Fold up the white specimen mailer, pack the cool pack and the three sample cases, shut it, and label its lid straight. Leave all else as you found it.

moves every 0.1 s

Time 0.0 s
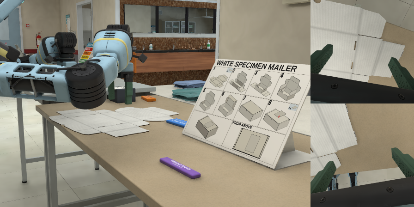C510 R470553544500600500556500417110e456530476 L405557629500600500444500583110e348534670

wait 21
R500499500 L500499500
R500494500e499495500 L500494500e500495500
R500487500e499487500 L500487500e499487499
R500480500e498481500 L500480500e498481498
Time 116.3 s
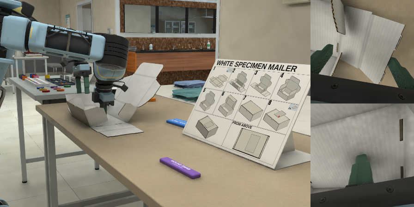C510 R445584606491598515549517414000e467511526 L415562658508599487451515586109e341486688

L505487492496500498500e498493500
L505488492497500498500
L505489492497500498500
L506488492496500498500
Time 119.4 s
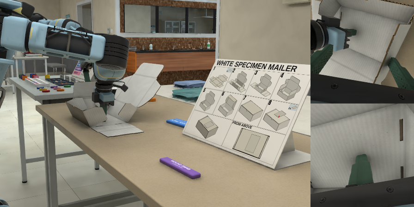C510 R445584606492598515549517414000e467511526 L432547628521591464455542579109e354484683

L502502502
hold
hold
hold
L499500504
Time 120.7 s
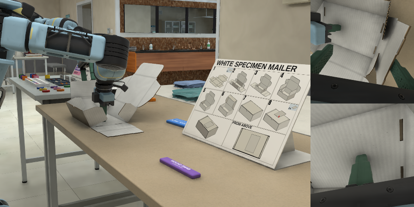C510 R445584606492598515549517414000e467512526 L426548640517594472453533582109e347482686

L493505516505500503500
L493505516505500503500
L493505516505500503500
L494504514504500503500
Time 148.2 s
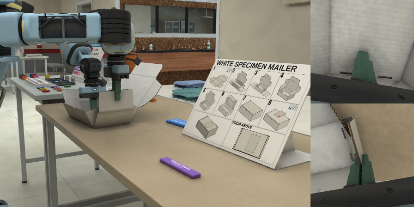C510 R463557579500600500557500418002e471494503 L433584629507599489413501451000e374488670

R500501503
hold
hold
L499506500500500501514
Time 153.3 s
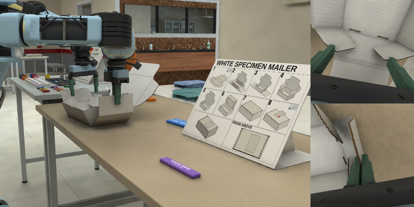C510 R463561580499600500557501418002e471496504 L419562647504600503418505443103e357471678

L500506502
L500504501
R499500499
L500503500500500500495
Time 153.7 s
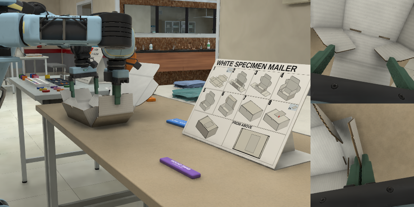C510 R463561580499600500557501418002e471496504 L419563648504600503418505443103e357472679

R499499501500499500500
R499497503 L499502499500500500490
R497495504 L499502498
R496494505 L500502498500500500495
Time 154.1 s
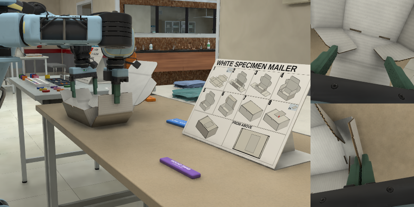C510 R462560580500600500557500418002e471495505 L419564648504600503418505443093e358472678

R496495506 L500503498
R496495506 L499502498500501500496
R496495506 L499503498
R495495506 L500503498500500500495
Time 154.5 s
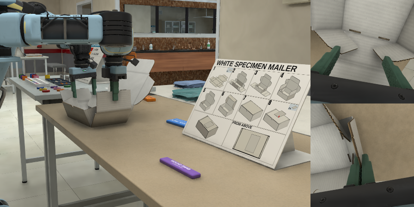C510 R460558583500600500557500418002e471494507 L419564647505600504418506443083e358472678

R495496507
R495496507e500495508 L500502498500500500496
R495496508 L500503498
R495496508 L500503498499500500496
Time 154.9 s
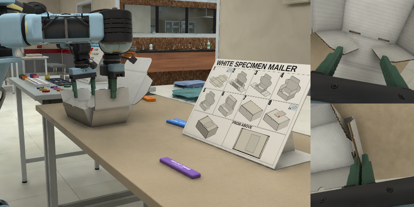C510 R458556586500600500557500418002e471493510 L419564646505600504418507443074e358472678

R495497507
R495498507 L500504498500500500495
R496499506
R498499504 L500504498
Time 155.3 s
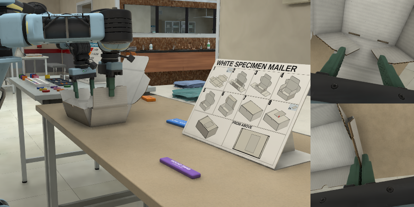C510 R456555588500600500557500418002e471492513 L420564646505600504418507443064e359472678

R499499503
hold
R500500501
hold
L499504499499500500496
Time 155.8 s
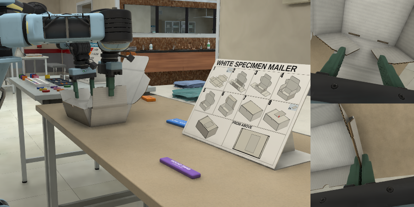C510 R456555589500600500557500418002e471492514 L420564646505600505418507443064e359472678

hold
L499504499499501501495
L499504499
L500504499500500500496
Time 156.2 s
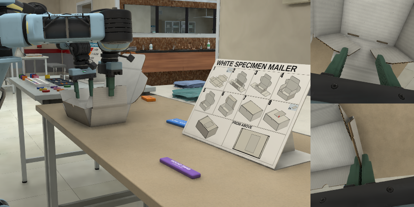C510 R456555589500600500557500418002e471493514 L419565645505600504418506443055e359473678

L500504498
L500504498500500501495
hold
L500504499499500500496
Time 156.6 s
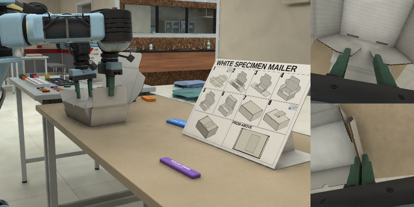C510 R456555589500600500557500418002e471493514 L420565645505600505418507443045e359473678

L500504498
L500504499499500500496
L501504499
L501504499500500501496
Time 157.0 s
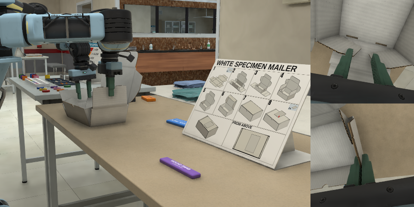C510 R456555589500600500557500418002e471493514 L419566644505600504418506443037e360473678

hold
L501504499
hold
L500504500499501500500
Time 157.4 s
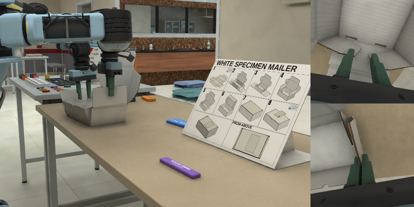C510 R456555589500600500557500418002e471493514 L420566644505600504418506443032e360473677

hold
hold
L500502500496500505504
L500500500493500510508
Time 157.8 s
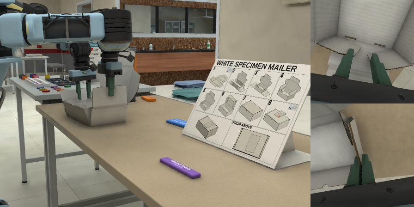C510 R456555589500600500556500417002e471493514 L419566643502600502418503443036e360474678

L499499500492501512500
L498499500493501511506
L497501502495503507500
L496502504498506503504
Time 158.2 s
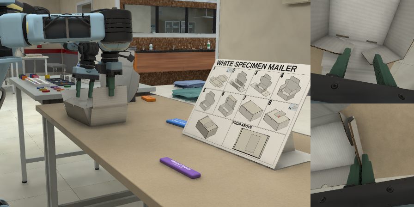C510 R456555589500600500556500417002e471493514 L419565644488599492417486445045e362478677

L495503505500506500500e496498502
L495503506501505498500
L497503504502503497500
L498504502503501495500
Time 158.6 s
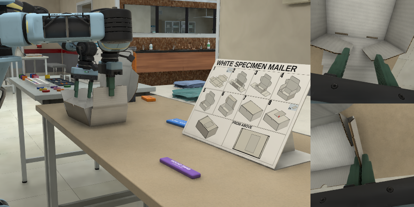C510 R456555589500600500556500417002e471492514 L417565645490599495413488451049e360476678

R499500500 L499503501503501494500
L499503500502500496500
L499503499501500498500
L499503499500500499500
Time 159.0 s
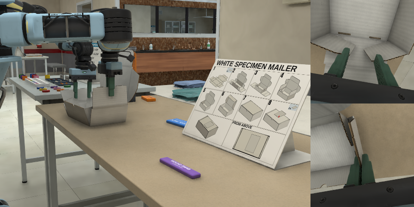C510 R456555589500600500556500417002e471492514 L417566646496600498413496452049e358475679

hold
hold
L499503499500500500497
L500504499500500500492
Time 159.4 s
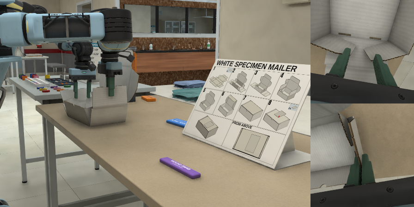C510 R456555589500600500557500418002e471492514 L416566646496600498413496452041e358475679

L501504500
L501504500500499500496
hold
L501504500500500500497
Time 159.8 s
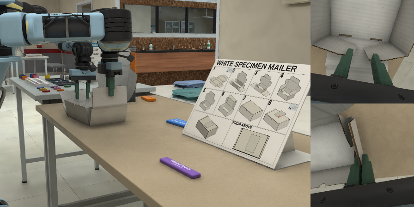C510 R456555589500600500557500418002e471492514 L417567646496600498413496451033e359476679

hold
L501504499500500500496
L501505499
L501504500
L501504500
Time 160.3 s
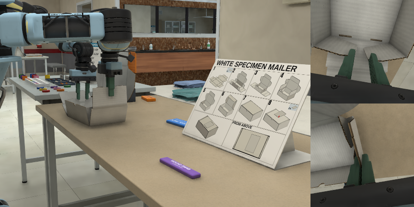C510 R456555589500600500556500417002e471492514 L417567645496600499413496451028e359476679

hold
hold
L501504500497499498500
L501503500494499496500
L501503501492500495500
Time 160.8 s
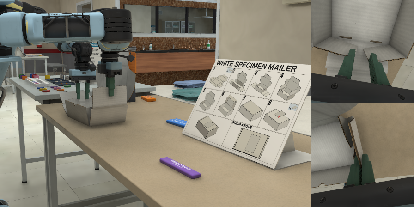C510 R456555589500600500556500417002e471492514 L417567645500600493413497451028e357477680

L500503501491500495500
L500503501491499495500
L501503501491499496497
L501504500493500497500
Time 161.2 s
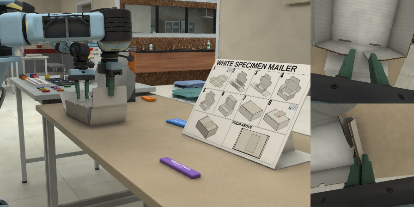C510 R456555589500600500556500417002e471492514 L417567645507598481413496451025e350481685

L501505500495500497494
hold
L500504500499500499497
L500505500
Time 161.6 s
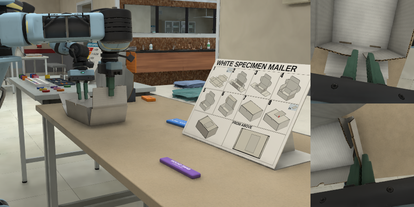C510 R456555589500600500557500418002e471492514 L417567645509597477413497451018e348483686

L500505500500500500497
L501505500501500500500
L501505500
L501505500500501499500
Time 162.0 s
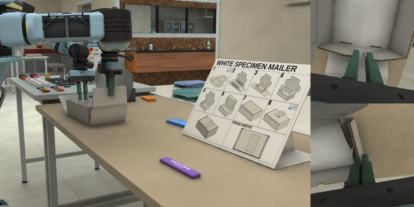C510 R456555589500600500556500417002e471492514 L418568645510597478413498451014e348483686

hold
L500504500500500500500
hold
R500500500500499500523
R501501499
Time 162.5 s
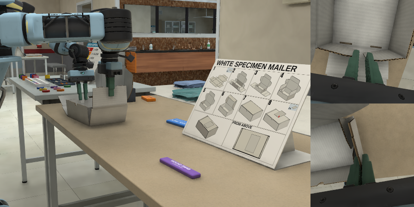C510 R456555589500600500557500418009e471492514 L418568645510597478413498451014e348483686

R503502498500499500540
R505501495500500500527
R505499493501500500522
R504494493502500502500
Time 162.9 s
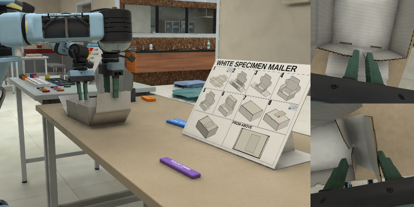C510 R457555587500600501557501418060e471492511 L418568645510597478413498451014e348483686

R502489494504501503500
R502487491507502505500
R504488488509502506500
R507493487510501507500
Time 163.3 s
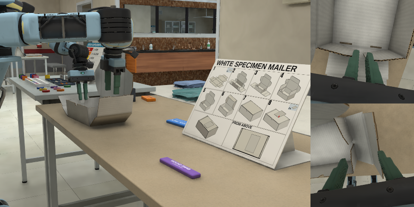C510 R459550583493599510555512417060e471492500 L418568645510597478413498451014e348483686

R508500487510500507500
R509503486510500507500
R510504486511500507500
R510505487511500507500
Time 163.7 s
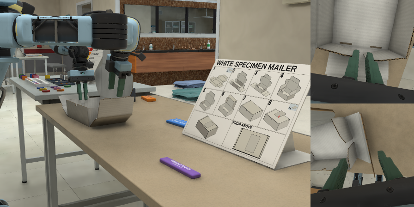C510 R462550576483595526552531421060e469497485 L418568645510597478413498451014e348483686

R509507488510500507500
R509509489510500506500
R509512490510500506500
R506515494510500507500
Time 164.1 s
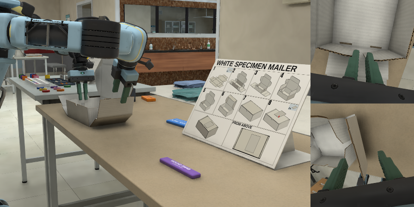C510 R466554571473587540549548427060e465502474 L418568645510597478413498451014e348483686

R501518498510500507500
R499517501508500505500
R498514503506500504500e498505497
Re500501499
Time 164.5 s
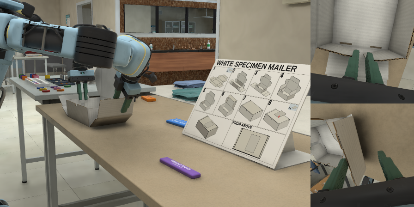C510 R466561571466579551544561434060e463506470 L418568645510597478413498451014e348483686

R500502501 Le502498499
hold
hold
hold
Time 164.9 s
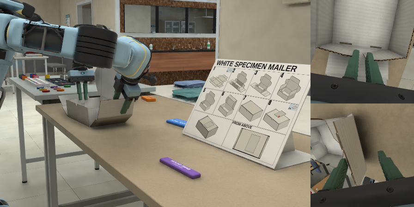C510 R466561571466579551544562435060e463506470 L418568645510597478413498451014e348482686

R502495497
R505490493
R507490491
R508494489
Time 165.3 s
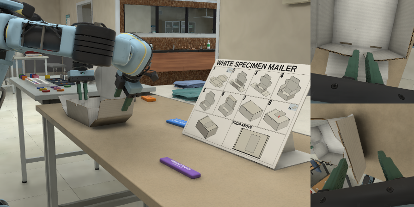C510 R468558569466579551544562435060e463505468 L418568645510597478413498451014e348482686

R508501489
R506510491
R502517496
R499519501
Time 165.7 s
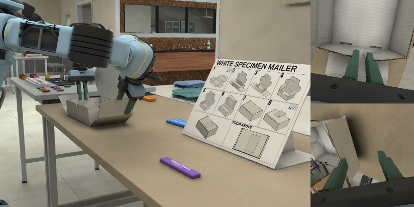C510 R470562565466579551544562434060e461506466 L418568645510597478413498451014e348482686

R496519507
R494517510
R494511511
R494505511
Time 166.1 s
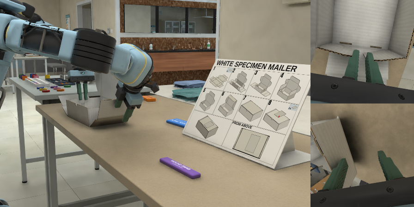C510 R468568568466579551544562434060e462509469 L418568645510597478413498451014e348482686

R494497511
R494492510
R493490511
R492490513e504495508
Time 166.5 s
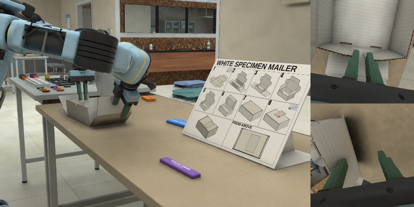C510 R465566573466579551544562434060e464509472 L418568645510597478413498451014e348482686

R492491514e505495510
R492491515e505497510
R491493516e505499511
R490494517e504499512
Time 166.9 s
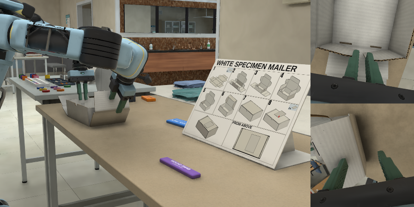C510 R461562579466579551544562434060e466507476 L418568645510597478413498451014e348482686

R490497515e504500512
R490498515e504500512
R491500515
R491499516
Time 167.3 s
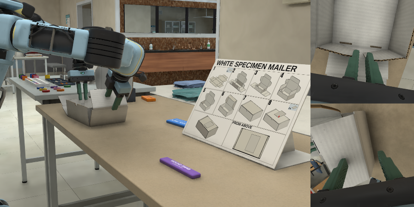C510 R456561586466579551544562434060e468507482 L418568645510597478413498451014e348482685

R491502515
R491503514
R492504513
R492505512
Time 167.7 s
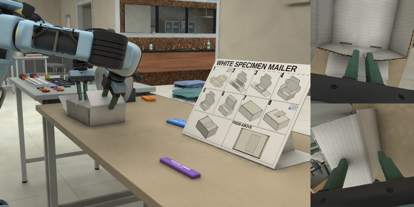C510 R452562592466579551544562434060e469509488 L418568645510597478413498451014e348482685

R493506511
R494508510
R494509509
R496509508
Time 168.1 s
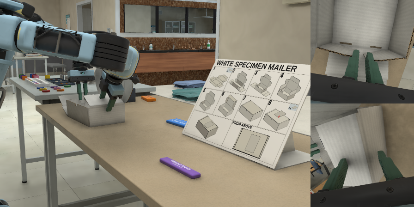C510 R449565596466579551544562434060e469511492 L418568645510597478413498451014e348482685

R497509506498500499500
R498509504495500497497e503495512
R499507502493500495500
R500506501492500495496
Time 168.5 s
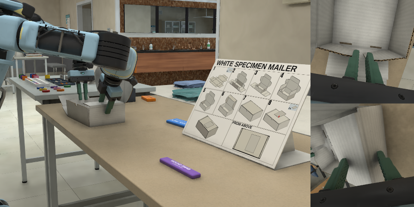C510 R448568598469583546546556431057e470509497 L418568645510597478413498451014e348482686

R500507500491500495500
R500508501491500494494
R500508500491500494495
R500507501491500494500
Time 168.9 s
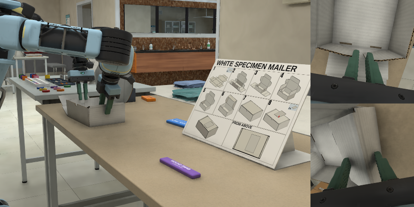C510 R448570598477591535550542424048e471506504 L418568645510597478413498451014e348482686

R501505501494500496500
hold
hold
R500501500
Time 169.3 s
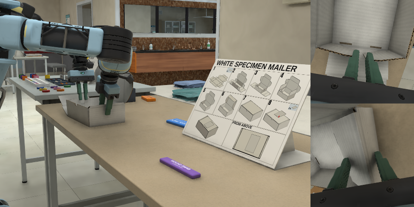C510 R448571598480593530552536422048e471506507 L418568645510597478413498451014e348482686

hold
hold
R500504500496500498495
R500507499493500496490
R501507500493500496490
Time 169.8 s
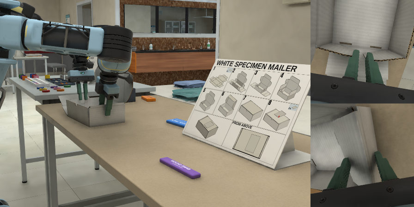C510 R448572597483595525553530421049e471505509 L418568645510597478413498451014e348482686

R502507500493500495490
R502507500493500495500
R502508499493500496500
R501506500494500496491e498495513
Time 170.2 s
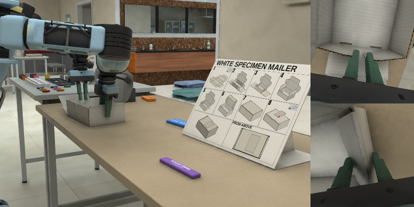C510 R449575597490598515555518418039e470504516 L418568645510597478413498451014e348482686

R502506498494500496490e498495512
R502506498494500497488e499497511
R501507498495500497490
R501508498495500497500
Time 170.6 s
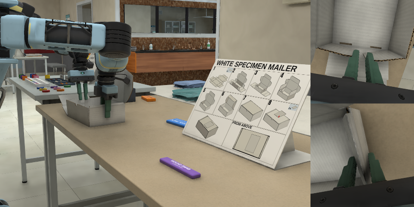C510 R450577596496600507555508417023e470502520 L418568645510597478413499451014e348482686

R501507499496500498490
R501508499496500498500
R500507499497500498492
R501507499
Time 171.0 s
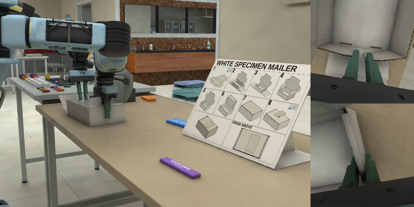C510 R450578595500600500555500417012e469501523 L418568645511597478413499451014e348482686

R500506499500500500494
R500506499500500500494
hold
hold
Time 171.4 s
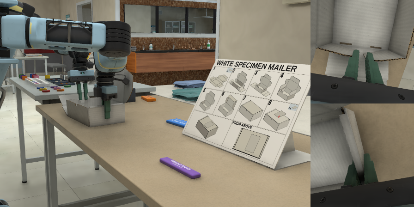C510 R451578594500600500555500417008e469501523 L418568645511597478413499451014e348482686

hold
hold
R499505501500500501500
hold
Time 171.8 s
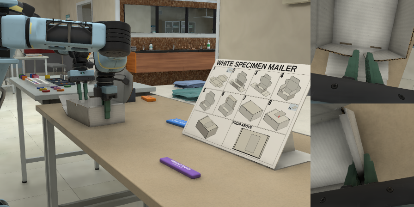C510 R451578594500600500555500417008e469501523 L418568645511597478413499451014e348482686

hold
R499505501500500501506
R499506501
R499508501
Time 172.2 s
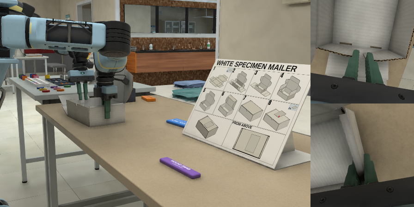C510 R451578594500600500556500417009e469501523 L418568645511597478413499451014e348482686

R499510500
R499512500
R499514500500500501506
R499514500
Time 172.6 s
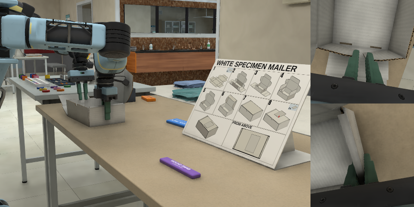C510 R451579594500600500556500417009e469502523 L418568645511597478413499451014e348482686

R499513500
hold
R499509500
hold
